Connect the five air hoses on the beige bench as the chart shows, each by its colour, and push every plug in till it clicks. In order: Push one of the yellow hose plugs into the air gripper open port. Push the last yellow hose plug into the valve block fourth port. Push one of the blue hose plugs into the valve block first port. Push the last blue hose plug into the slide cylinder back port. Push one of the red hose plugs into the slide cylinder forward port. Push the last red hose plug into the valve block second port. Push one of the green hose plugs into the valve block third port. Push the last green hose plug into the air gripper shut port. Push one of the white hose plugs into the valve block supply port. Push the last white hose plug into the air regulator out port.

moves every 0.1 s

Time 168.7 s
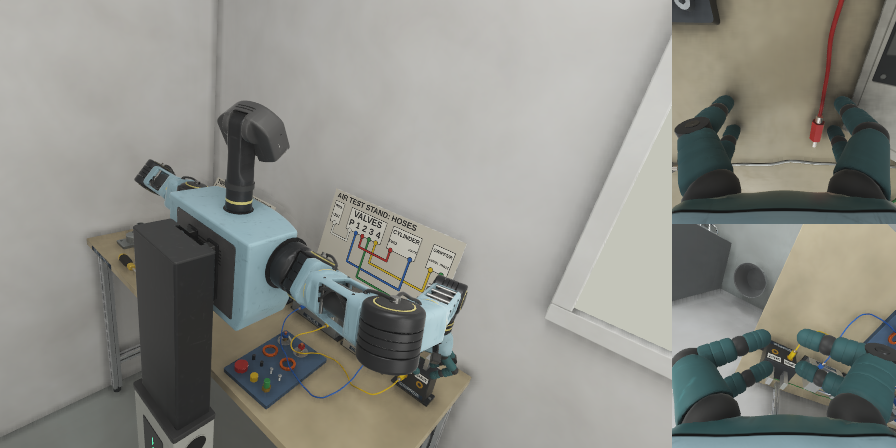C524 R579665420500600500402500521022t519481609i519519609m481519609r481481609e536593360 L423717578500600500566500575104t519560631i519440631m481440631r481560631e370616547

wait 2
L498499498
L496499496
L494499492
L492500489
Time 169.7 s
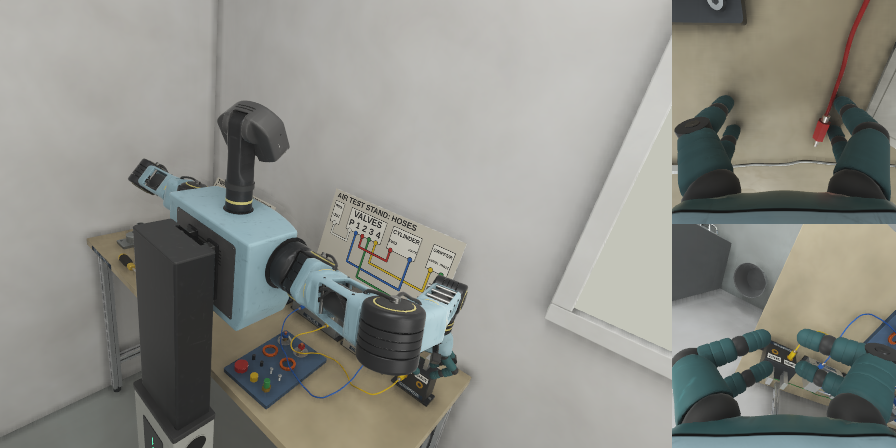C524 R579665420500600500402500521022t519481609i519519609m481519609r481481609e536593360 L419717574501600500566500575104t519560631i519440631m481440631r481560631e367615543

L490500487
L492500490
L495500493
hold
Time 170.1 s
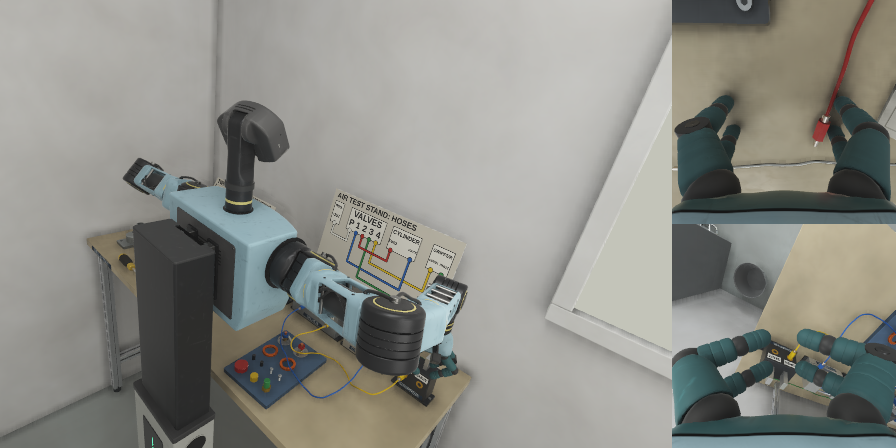C524 R579665420500600500402500521022t519481609i519519609m481519609r481481609e536593360 L416717571501600500566500575104t519560631i519440631m481440631r481560631e365614541

hold
hold
hold
L500494502
L501489505
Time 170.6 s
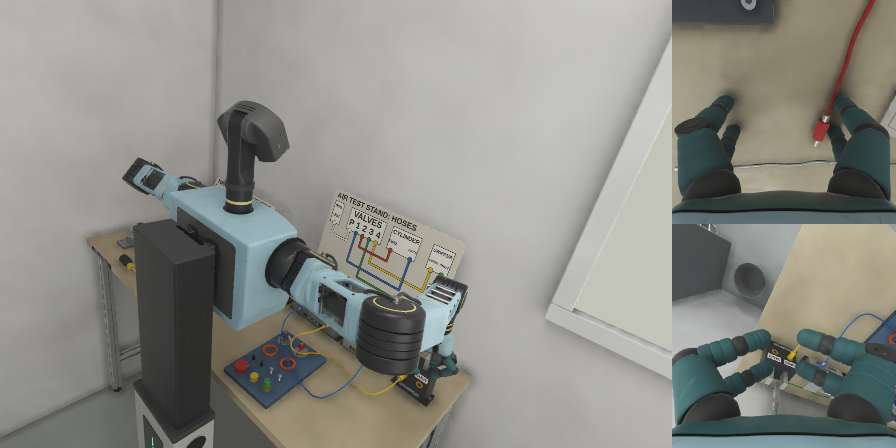C524 R579665420500600500402500521022t519481609i519519609m481519609r481481609e536593360 L416717570500600500566500575104t519560631i519440631m481440631r481560631e364614540

L503484508
L503484508
L502487506
hold
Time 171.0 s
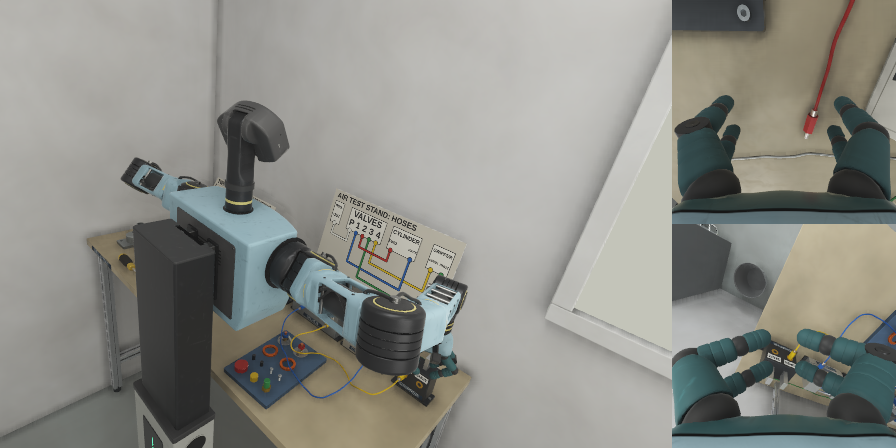C524 R579665420500600500402500521022t519481609i519519609m481519609r481481609e536593360 L417713573501600500566500575104t519560631i519440631m481440631r481560631e364613539

hold
L500499500
hold
hold
L502501505500501500500t500487500i500513500m500513500r500488500
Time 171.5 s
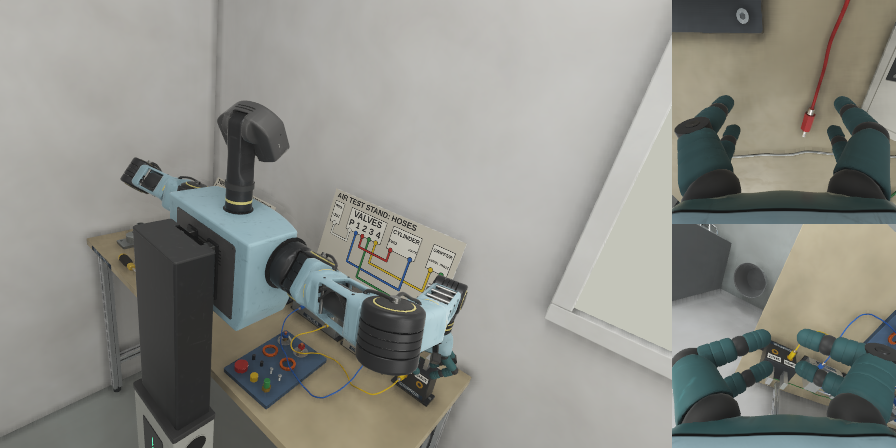C524 R579665420500600500402500521022t519481609i519519609m481519609r481481609e536593360 L417712573501600500566500575103t519560631i519440631m481440631r481560631e364613539

L503502509500502500500r500487500
L505503514500504500500t500488500i500513500m500512500r500488500
L505503515500504500500t500489492i500512491m500512492r500488493
L505503516500504500500t500486486i500514487m500513488r500487488
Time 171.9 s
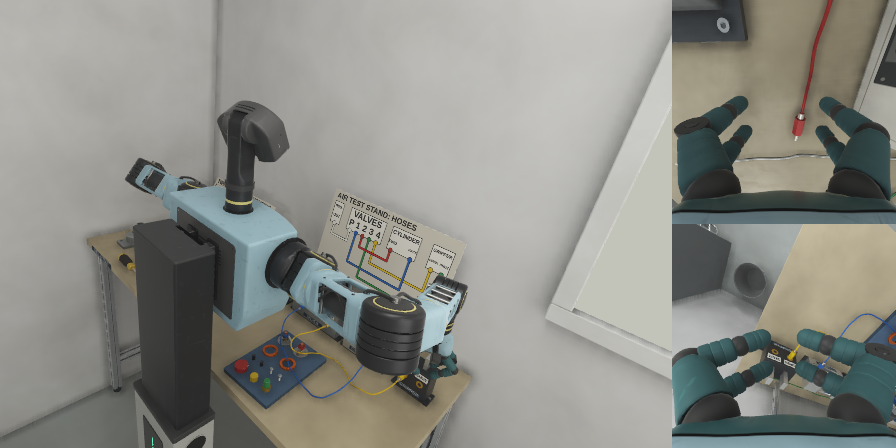C524 R579665420500600500402500521022t519481609i519519609m481519609r481481609e536593360 L419713577500600499569500573068t519541627i519458627m481457628r481543628e366614542

L505503515500504500500t500484483i500517483m500517483r500483483
L505503515501504500500t500488487i500513486m500514486r500486485
L505503514501504500500t500491491i500510490m500510489r500490489
L503502510t500492495i500508494m500508493r500491493
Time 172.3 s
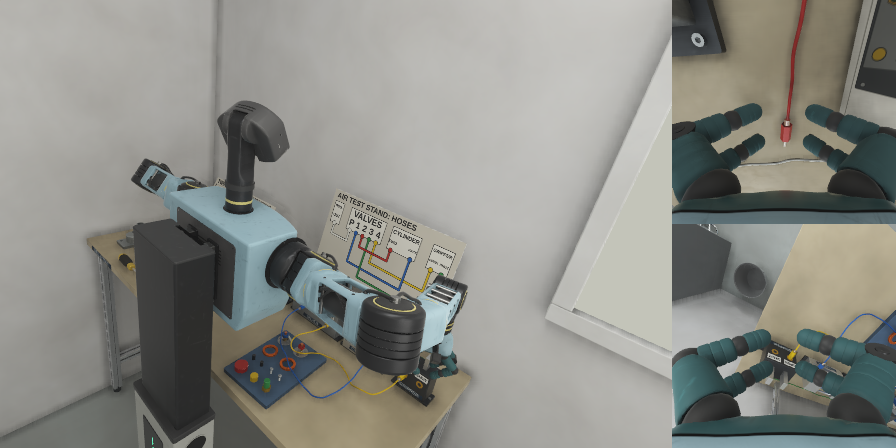C524 R579665420500600500402500521022t519481609i519519609m481519609r481481609e536593360 L420714582500600500571500570036t519525610i519474611m481473612r481527612e369615545

Lt500492498i500508497m500508496r500492496
Lt500495499i500502498m500503498r500497498
Li500504499m500504499r500496499
Lt500499499i500504498m500503498r500497498
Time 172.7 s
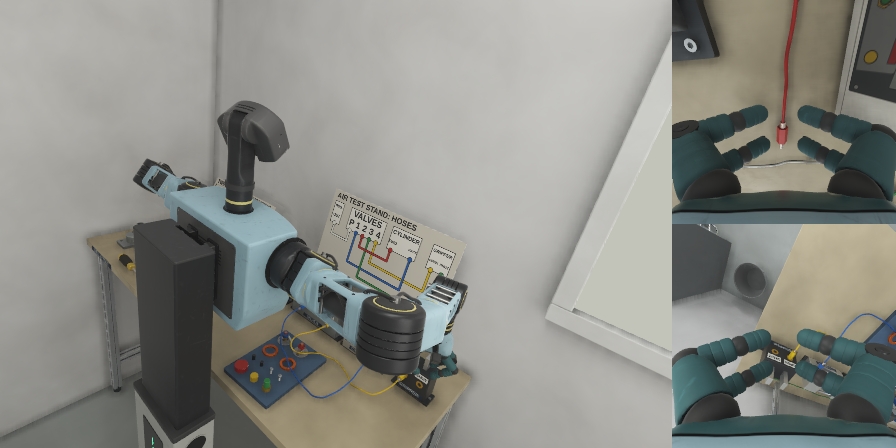C524 R579665420500600500402500521022t519481609i519519609m481519609r481481609e536593360 L421714583500600500572500569024t519519609i519479609m481479609r481521609e369615546

Lt500499500i500503500m500503500r500497500
L500501500t500498499i500502499m500502499r500498499
L499506500t500499500i500501500m500501500r500499500
L498511500t500501501i500500501m500500501r500500501
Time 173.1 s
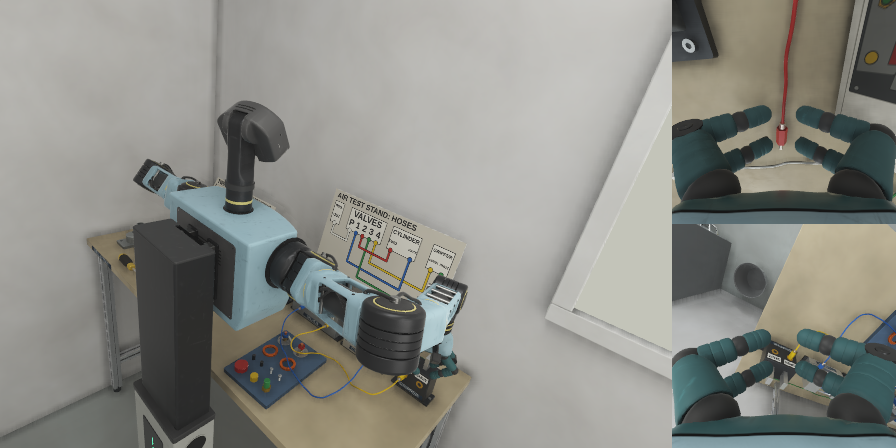C524 R579665420500600500402500521022t519481609i519519609m481519609r481481609e536593360 L421715583500600500572500569020t519518608i519482608m481481608r481519608e370615546

L497515500t500501501
L498517500
L498518500
L499517499
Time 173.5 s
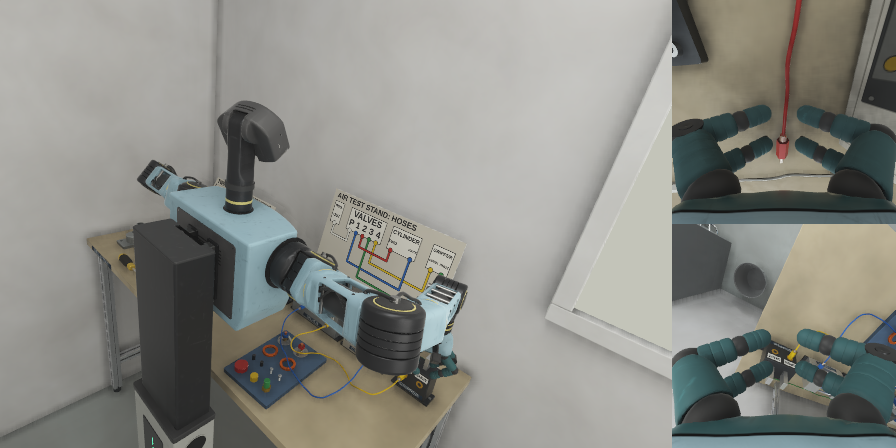C524 R579665420500600500402500521022t519481609i519519609m481519609r481481609e536593360 L420720583500600500572500569022t519519609i519481609m481481609r481519609e372616548

L500513499
L500507499
hold
hold
hold
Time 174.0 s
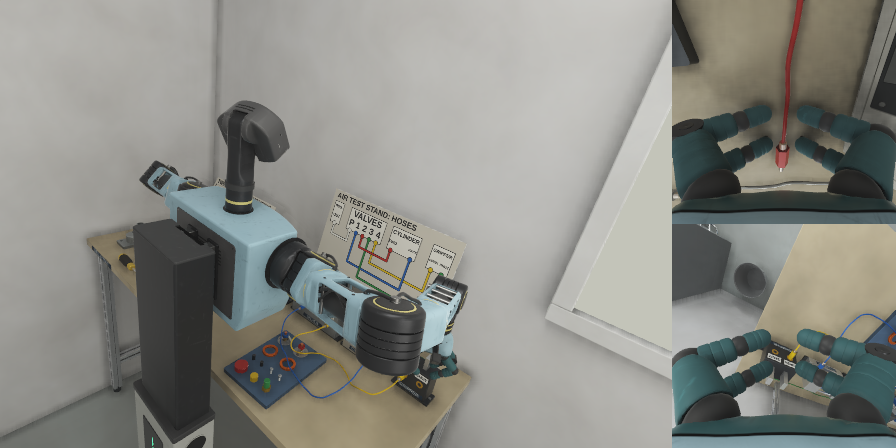C524 R579665420500600500402500521022t519481609i519519609m481519609r481481609e536593360 L420722583500600500572500569021t519519609i519481609m481481609r481519609e373617549

Lt500495500i500505500m500505500r500495500
hold
Lt500495500i500505500m500505500r500495500
Lt500495500i500505500m500505500r500495500
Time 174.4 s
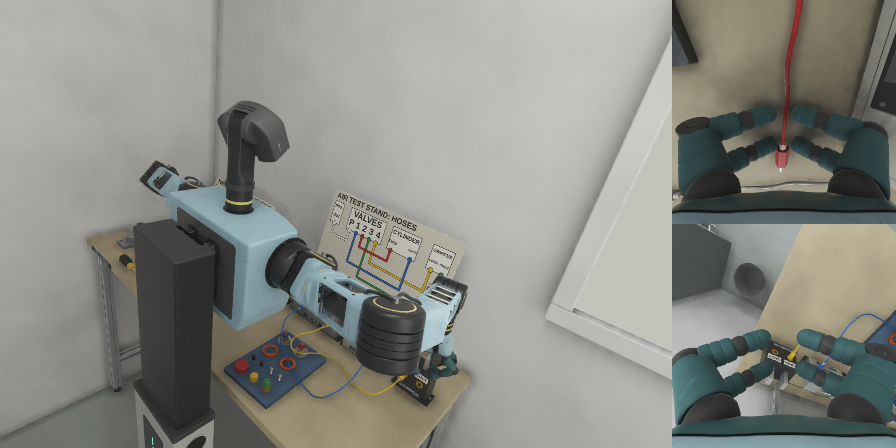C524 R579665420500600500402500521022t519481609i519519609m481519609r481481609e536593360 L420723583500600500572500569011t519513609i519486609m481486609r481514609e373617549

Lt500495500i500505500m500505500r500495500
Lt500495500i500505500m500505500r500495500
Lt500495500i500504500m500505500r500495500
Lt500495501i500504501m500504501r500496501
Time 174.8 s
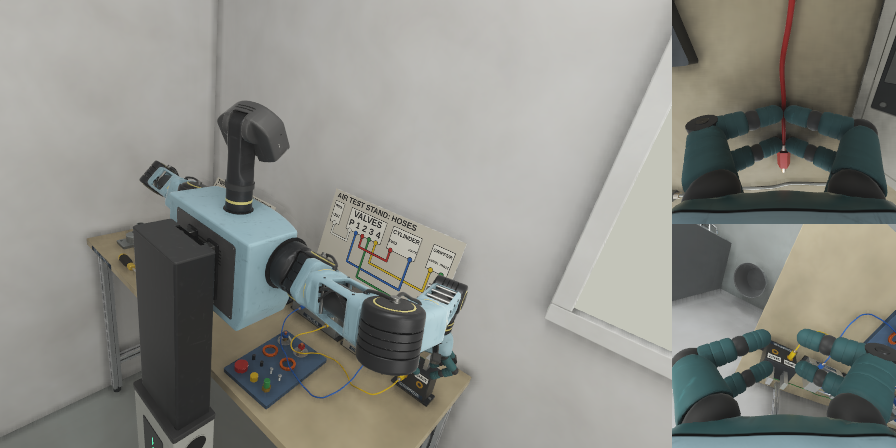C524 R579665420500600500402500521022t519481609i519519609m481519609r481481609e536593360 L420723583500600500572500569000t519507609i519491609m481491609r481509609e373617549

Lt500495500i500504500m500504500r500495500
Lt500495500i500505500m500505500r500495500
L499500500t500500499i500501499m500506499r500494499
L499496500t500498498i500503498m500503498r500497498
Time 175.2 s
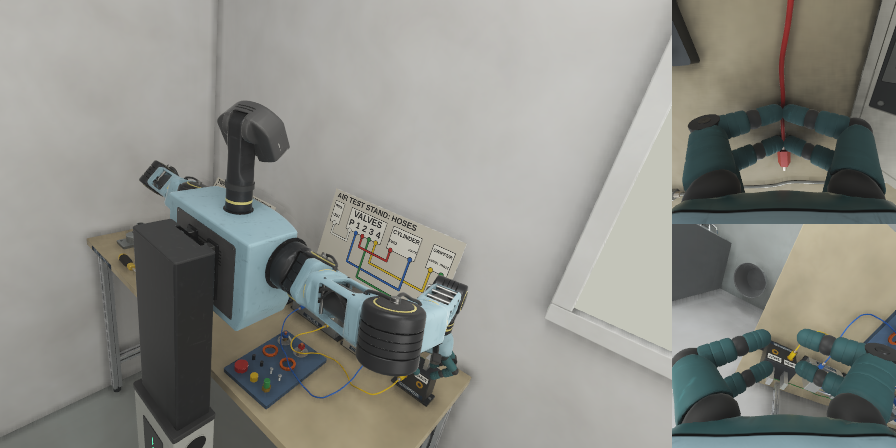C524 R579665420500600500402500521022t519481609i519519609m481519609r481481609e536593360 L420722583500600500572500569000t519506610i519491610m481492611r481507611e373617549

L499493500t500496497i500506496m500505496r500494496
L499489500r500495496
L499487499i500504498m500504497r500496497
L500487499t500497498
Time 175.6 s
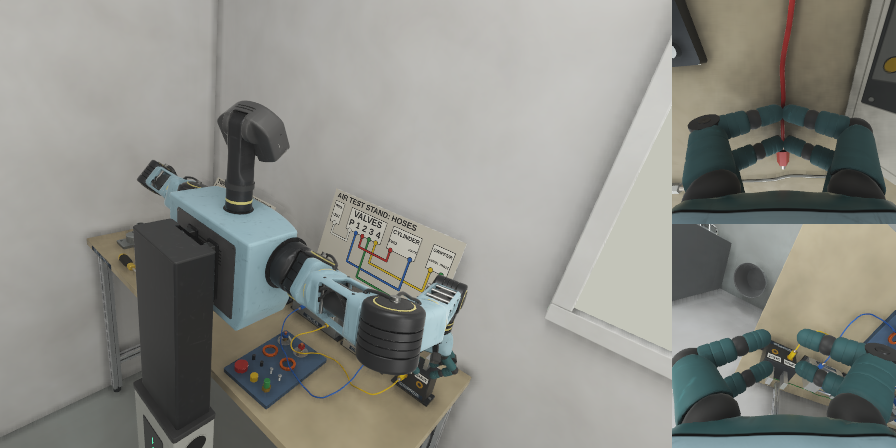C524 R579665420500600500402500521022t519481609i519519609m481519609r481481609e536593360 L420719583500600500572500569000t519506610i519492610m481493610r481507610e372616548

L499487499
L500487499i500504497
L500488499
hold
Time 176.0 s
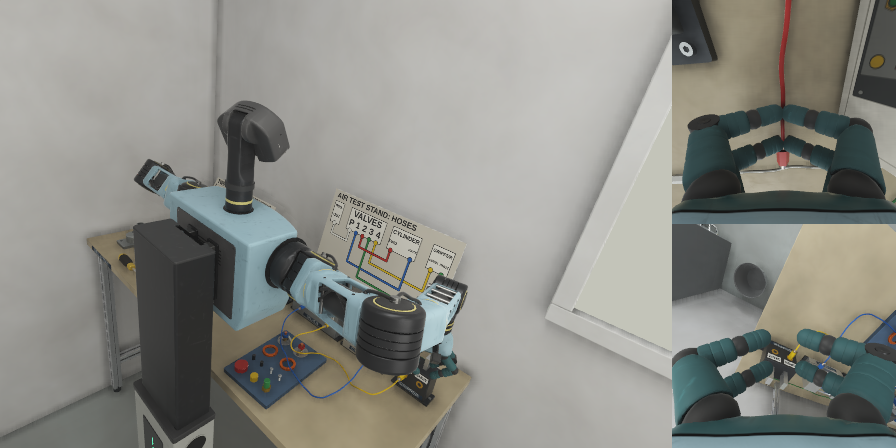C524 R579665420500600500402500521022t519481609i519519609m481519609r481481609e536593360 L420716583500600500572500569000t519506610i519492610m481493610r481507610e370615547

hold
hold
hold
L500489497
L502477493500499500500
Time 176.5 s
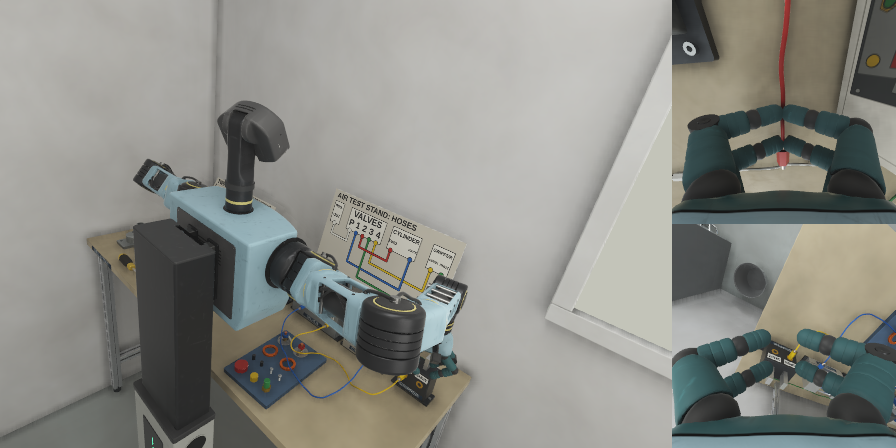C524 R579665420500600500402500521022t519481609i519519609m481519609r481481609e536593360 L420715583500600500572500569000t519506610i519492610m481493610r481507610e369615546

L505460486500497500500e484496481
L509448480500496500500
L515441476499494500500
L521439474499493500500i500505497m500504497r500496497
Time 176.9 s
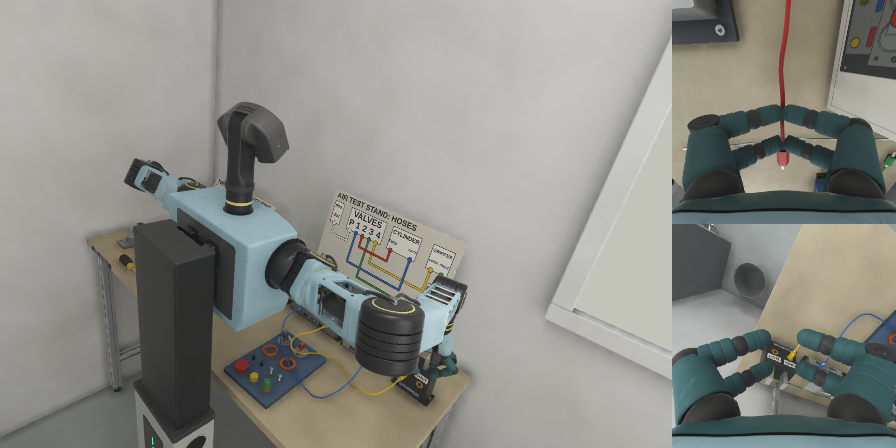C524 R579665420500600500402500521022t519481609i519519609m481519609r481481609e536593360 L422701578501600500569499572000t519506610i519492610m481493610r481507610e364613540

Re501500500 L527441472499492500500e493500490
L532444470499491500500t500496497m500505496r500495496
L535446468499491500500i500506496
L537449466499491500500
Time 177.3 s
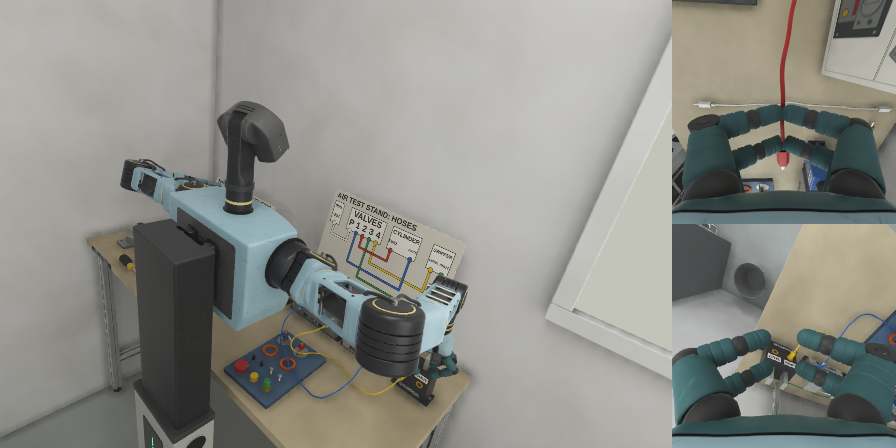C524 R579665420500600500402500521022t519481609i519519609m481519609r481481609e536593359 L431683569501600500563499578000t519506610i519492610m481493610r481507610e362613538

L539452463499491500500
L541455461499490500500
L543458460499489500500
L544460458499488500500
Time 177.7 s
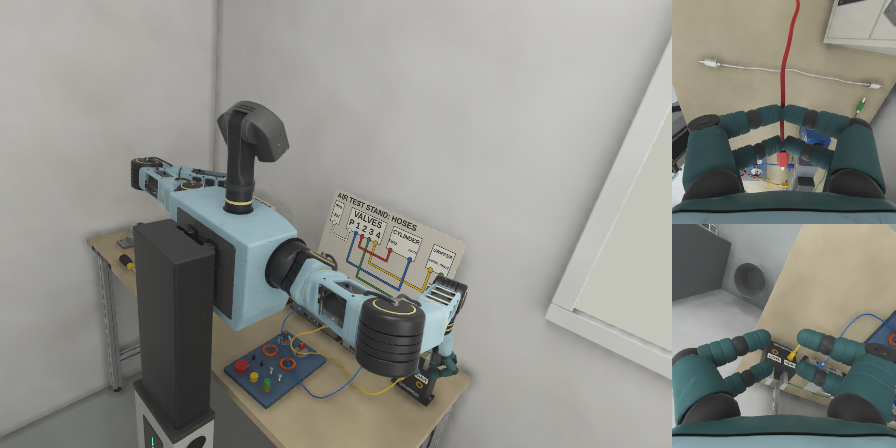C524 R579665420500600500402500521022t519481609i519519609m481519609r481481609e536593359 L443669558501600500554499584000t519506610i519492610m481493610r481507610e367612544

L546463457499486500500
L547465456499486500500
L548467455499485500500e556480540
L548469454499485500500
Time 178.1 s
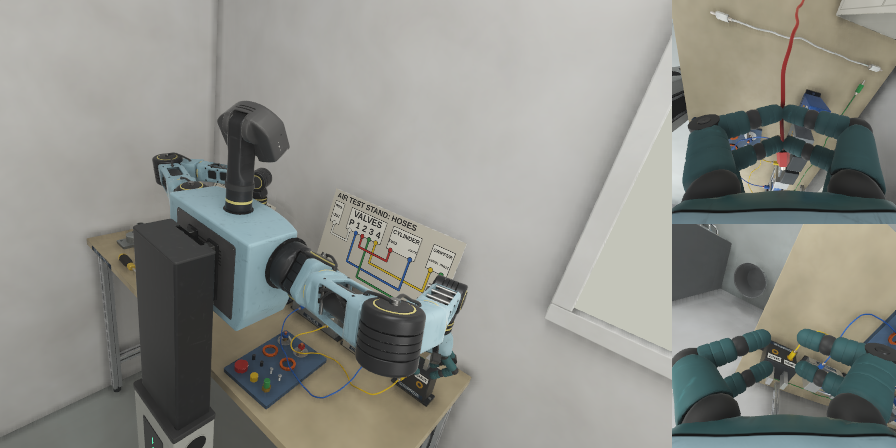C524 R579665420500600500402500521022t519481609i519519609m481519609r481481609e536593359 L457658545500600501541499591000t519505610i519492610m481493610r481507610e381609556

L549472453499485499500
L550476453499485499500
L551482453499484499500e577475519
L552487452499483499500
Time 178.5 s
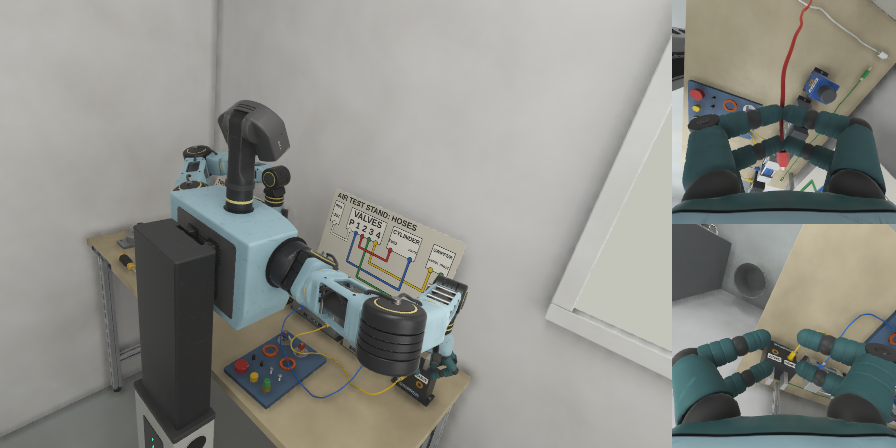C524 R579665420500600500402500521022t519481609i519519609m481519609r481481609e536593359 L472650531500600501526499596000t519505610i519492610m481493610r481507610e404601564

L553494452499480499500
L554500452499478499500e581482496
L554506452498477499500
L553511452499476499500
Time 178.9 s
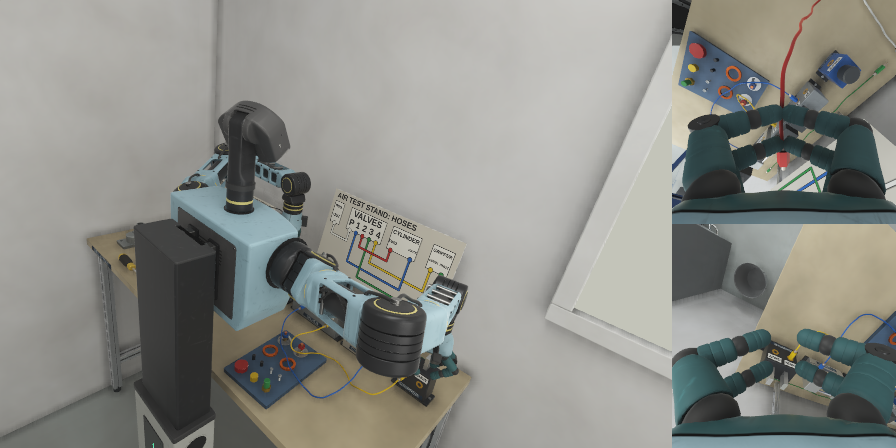C524 R579665420500600500402500521022t519481609i519519609m481519609r481481609e536593359 L488649516500600501505499600000t519505610i519492610m481493610r481507610e429595564

L553515452499476499500
L552518453499475499500e570497474
L550520455499475498500
L548523457499475498500
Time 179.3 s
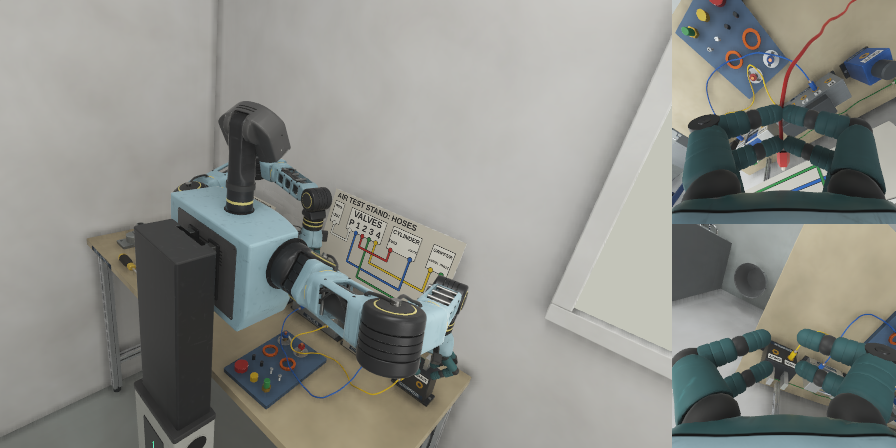C524 R579665420500600500402500521022t519481609i519519609m481519609r481481609e536593359 L504654502499600500479499598000t519505610i519492610m481493610r481507610e451594556

L545528460500475497500
L542534462500475497500
L539541465501475496500e544514464
L536549468501476496500
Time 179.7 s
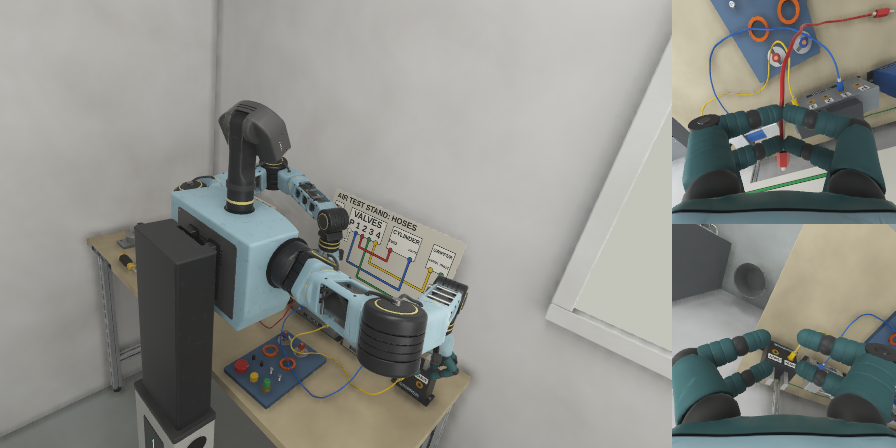C524 R579665420500600500402500521022t519481609i519519609m481519609r481481609e536593359 L518663490500600501455499589000t519505610i519492610m481493610r481507610e466597545

L533555472502477495500
L530560477502478495500
L524564482502479495500
L519567487502480495500e521532472
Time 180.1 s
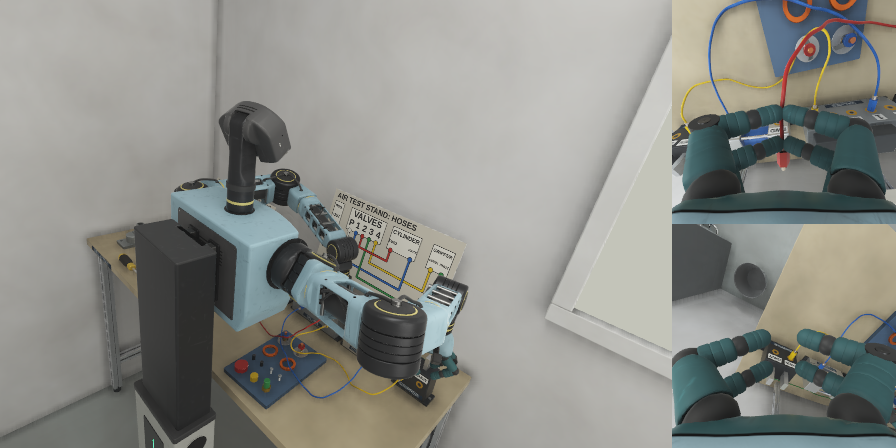C524 R579665420500600500402500521022t519481609i519519609m481519609r481481609e536593359 L528681482503600504435499576000t519505610i519492610m481493610r481507610e476605535

Re501498501 L513569492501485496500
L509568496e509546482
L505560499e502550489
L502549501e497548494
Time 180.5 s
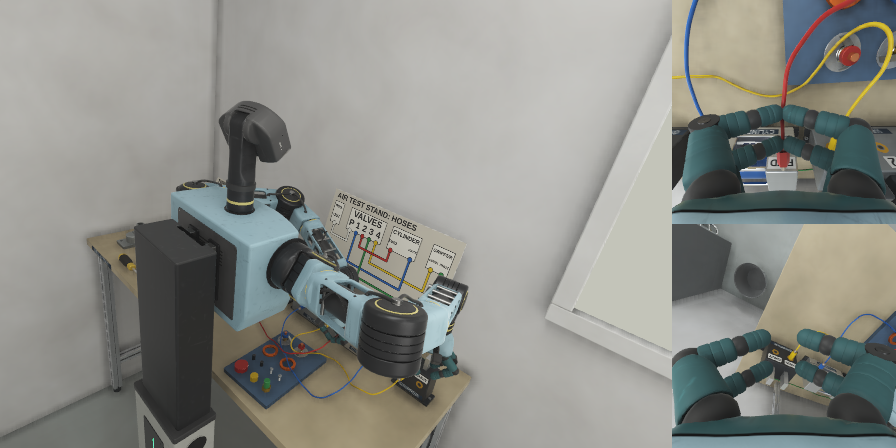C524 R579665420500600500402500521022t519481609i519519609m481519609r481481609e536593359 L531702480504600505426500567000t519505610i519492610m481493610r481507610e480617528

L500532501
hold
hold
Li500504497m500504497r500497497
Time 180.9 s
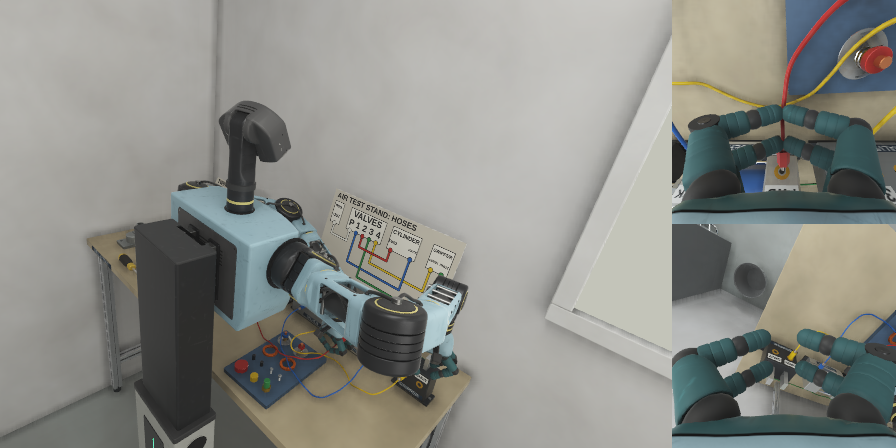C524 R579665420500600500402500521022t519481609i519519609m481519609r481481609e536593360 L532709481505600505425500567000t519505610i519492610m481493610r481507610e479625528

Lt500497498r500497498
hold
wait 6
L500499502
L501499503499501501500
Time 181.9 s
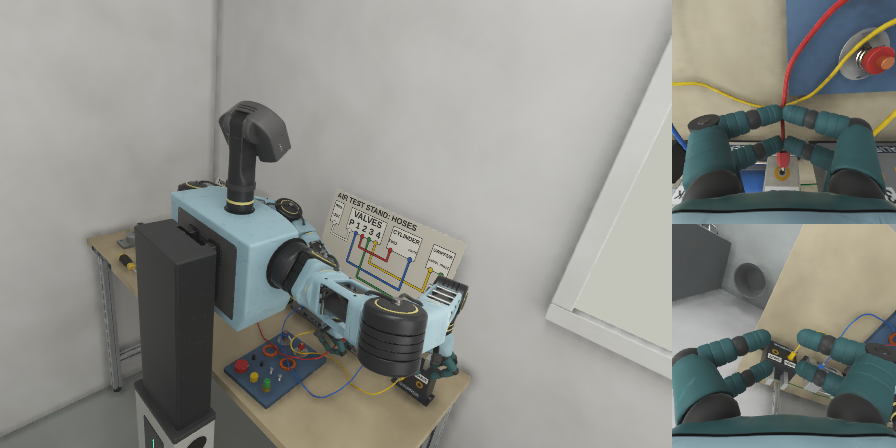C524 R579665420500600500402500521022t519481609i519519609m481519609r481481609e536593360 L532710481506600505425501567000t519505610i519492610m481493610r481507610e479625528

L503499504
L503499504498501502500
hold
hold
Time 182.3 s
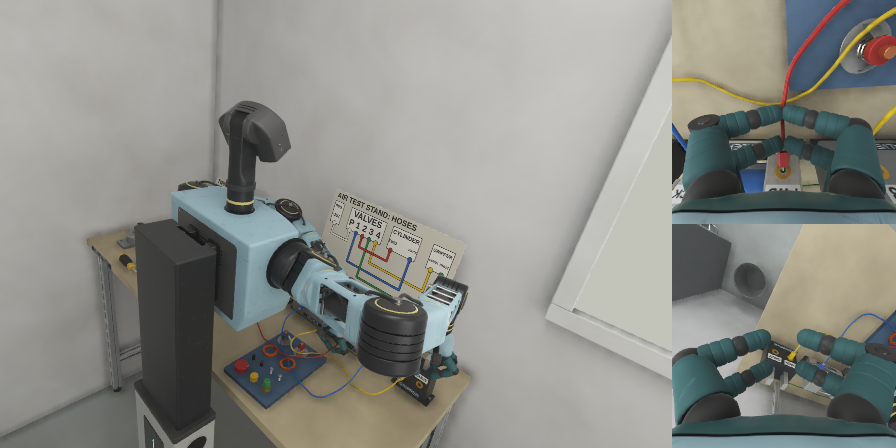C524 R579665420500600500402500521022t519481609i519519609m481519609r481481609e536593360 L533710482504600504426500567000t519505610i519492610m481493610r481507610e479626528

hold
L499500500
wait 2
L499499500
hold
L500499500
L501499501
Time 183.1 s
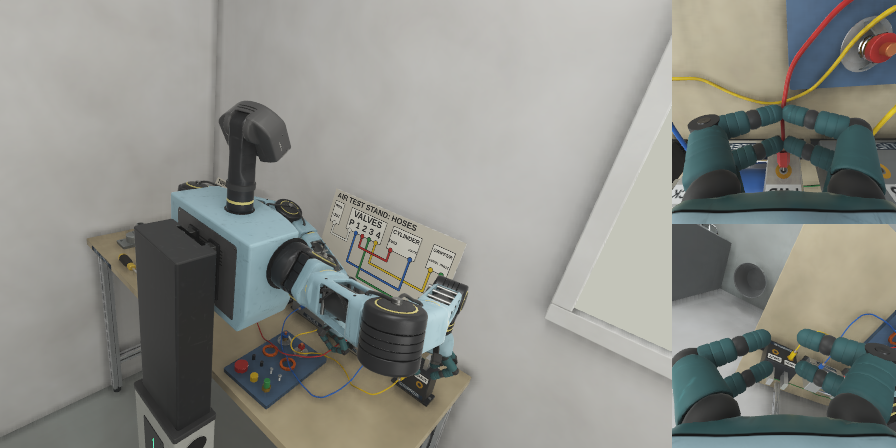C524 R579665420500600500402500521022t519481609i519519609m481519609r481481609e536593360 L534710482504600503426500567000t519505610i519492610m481493610r481507610e479626528

L501499502
L501499502
L501499503
L501499503
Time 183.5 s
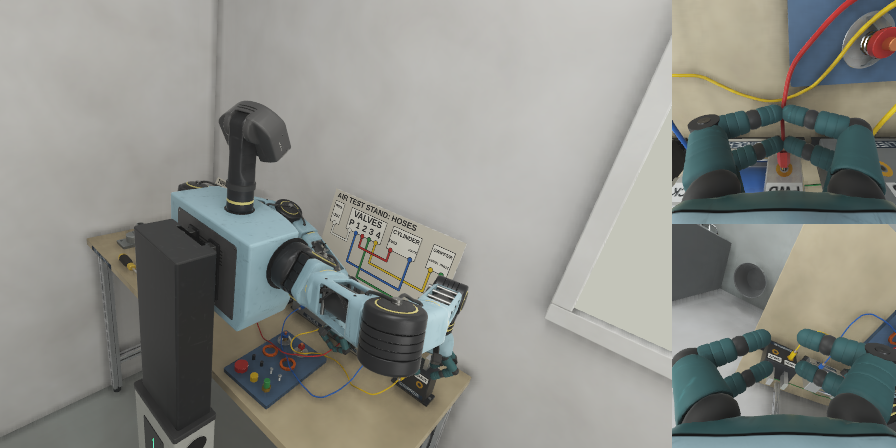C524 R579665420500600500402500521022t519481609i519519609m481519609r481481609e536593360 L534710483504600503426500567000t519505610i519492610m481493610r481507610e479626527

L501499503
L501499503
L502500503
L502500504
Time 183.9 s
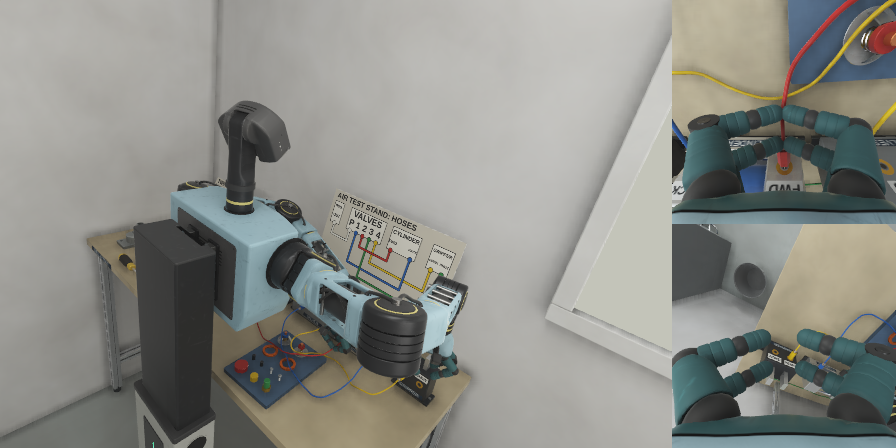C524 R579665420500600500402500521022t519481609i519519609m481519609r481481609e536593360 L535709483504600503426500567000t519505610i519492610m481493610r481507610e479626527

hold
Li500505497r500496497
Lm500505497r500495497
Lt500496497i500506496m500505496
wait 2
L500500502t500495496i500508495m500507495r500493495
L501500503t500494495i500509493m500509493r500491493
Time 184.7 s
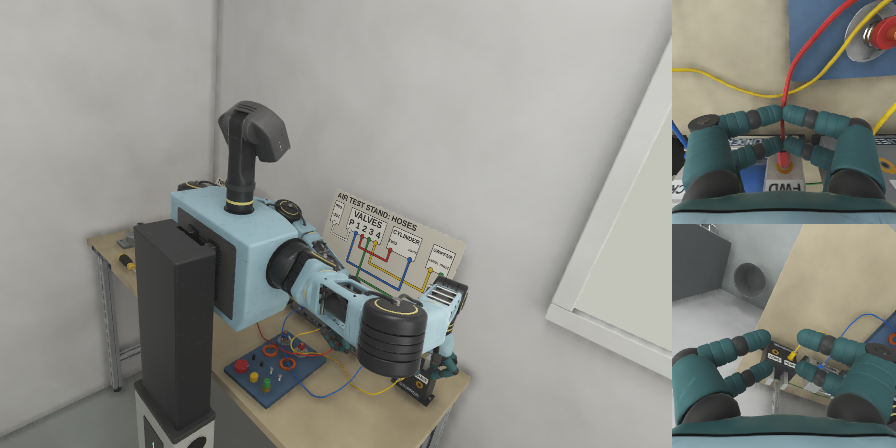C524 R579665420500600500402500521022t519481609i519519609m481519609r481481609e536593360 L535710484504600503426500567000t519505610i519492610m481493610r481507609e479626527

L502500503
L502500504r500492494
L502500505
L503500505
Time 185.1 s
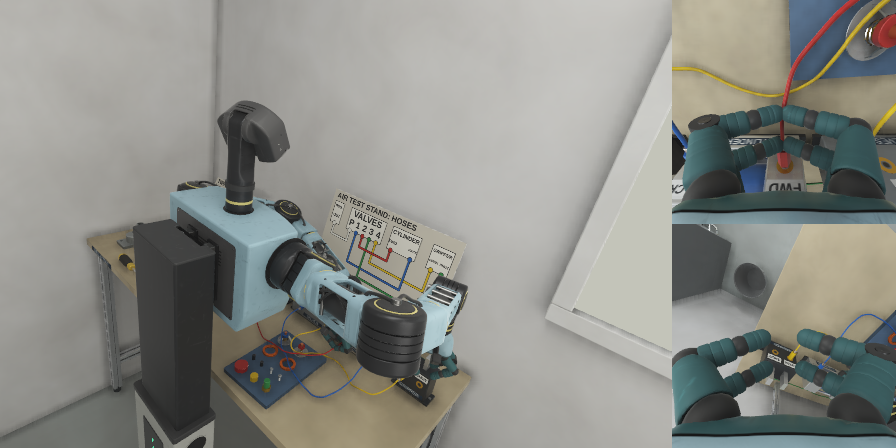C524 R579665420500600500402500521022t519481609i519519609m481519609r481481609e536593360 L536710484504600504426500567000t519505609i519492609m481493609r481506609e479626527

L503500506
L503500506
L504500507
L504500507
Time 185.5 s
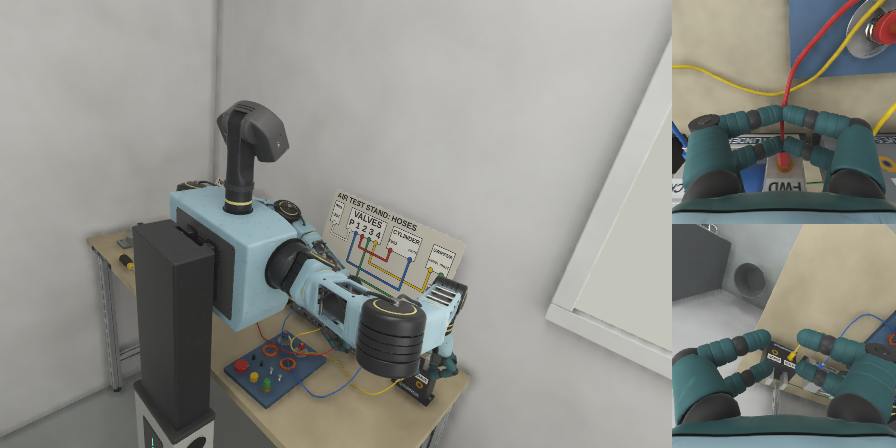C524 R579665419500600500402500521022t519481609i519519609m481519609r481481609e536593360 L536710484504600504426501568000t519505609i519492609m481493609r481506609e479626527

L505500508
hold
L504500507
L504500507
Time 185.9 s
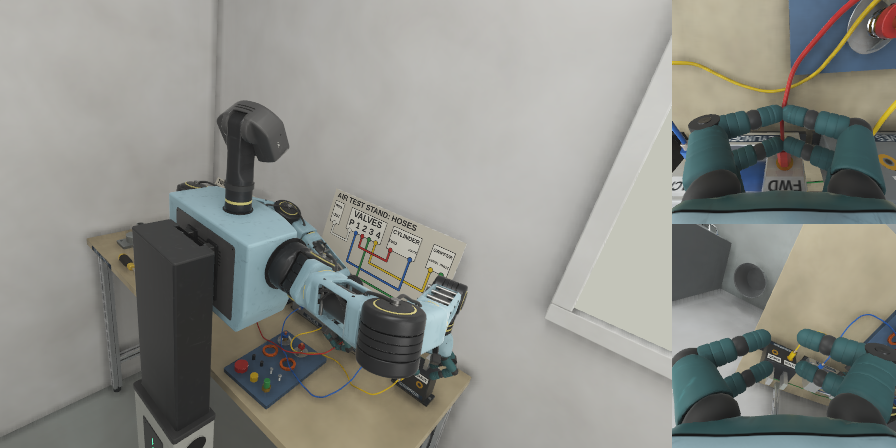C524 R579665419500600500402500521022t519481609i519519609m481519609r481481609e536593360 L537710485504600504426501567000t519505609i519492609m481493609r481506609e479627527

hold
hold
L504501507
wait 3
L505501508
hold
L506501509
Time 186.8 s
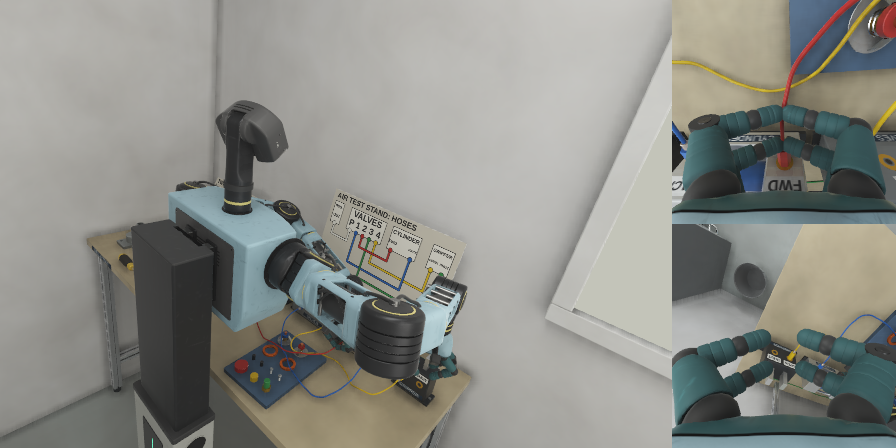C524 R578665419500600500402500521022t519481609i519519609m481519609r481481609e536593360 L537710485504600504426501567000t519505609i519492609m481493609r481506609e479627527

hold
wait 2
L505501508
L504501507
L503501506
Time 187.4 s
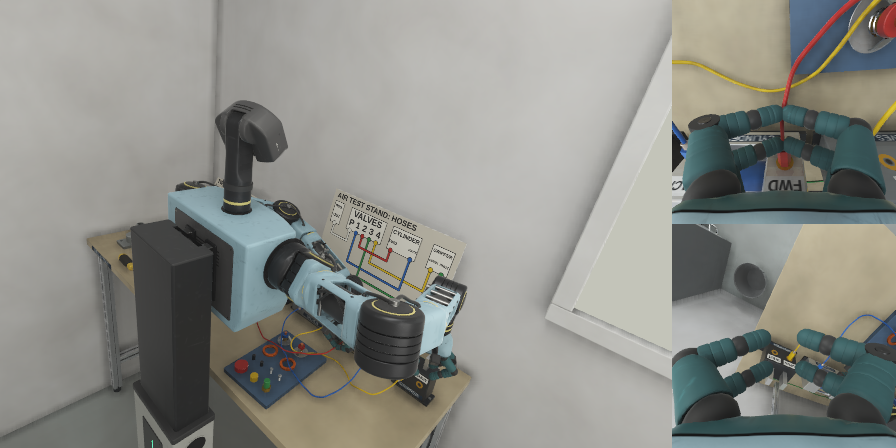C524 R578665419500600500402500521022t519481609i519519609m481519609r481481609e536593360 L537710485504600504426501567000t519505609i519492609m481494609r481506609e479627527

L502501504
L501501503
L500500502
L499500501
